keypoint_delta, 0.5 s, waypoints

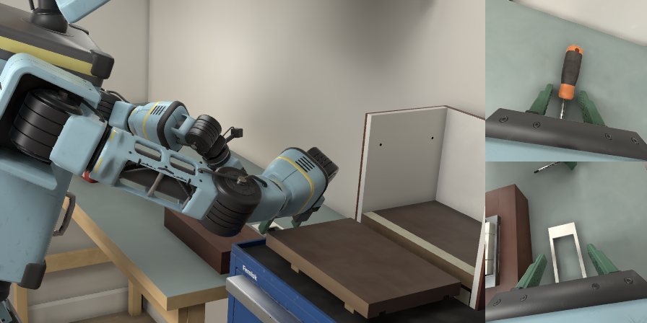R 119 689 1684, -29 82 50, 87 0 50, 78. L 33 711 1947, 48 82 32, 55 0 -84, 50. Base. Camera 728, 2 31 95, 100 -5 0

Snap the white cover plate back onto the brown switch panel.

R499521499501500501501499500 L500463500499501499499501499 B500500500
